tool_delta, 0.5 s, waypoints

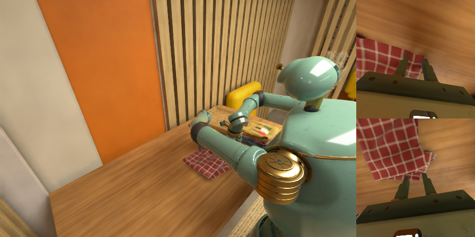R 236 620 693, -9 99 10, 73 0 68, 34. L 111 690 830, -3 100 -3, 70 4 71, 36. Base. Camera 1477, -3 50 87, 100 6 0

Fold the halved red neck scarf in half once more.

R500500500 L500503515501500500500 B500500500
